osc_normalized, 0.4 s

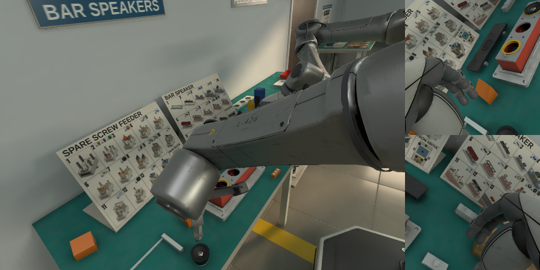R 534 -27 153, 2 1 -100, 99 -16 2, 49, tips 13 18 134, 25 83 135, 7 84 135, -11 44 71. L 567 486 157, 0 -1 -100, -73 68 0, 65, tips 12 -10 134, 26 -91 135, 7 -91 135, -11 -44 71. Base. Camera 347 744 565, 48 -73 -49, -86 -49 -11

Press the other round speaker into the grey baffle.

[-0.087, -0.290, 0.031, -0.007, -0.002, 0.003, -0.11, -0.004, -0.016, 0.000, 0.000, 0.019, 0.000, 0.000, 0.015, 0.000, 0.000, 0.000, 0.000, -0.002, 0.008, -0.120, 0.010, -0.018, 0.301, -0.22, 0.000, 0.000, 0.000, 0.000, 0.009, 0.000, 0.000, 0.000, 0.000, 0.000, 0.000, 0.000, 0.000, 0.000, 0.000]
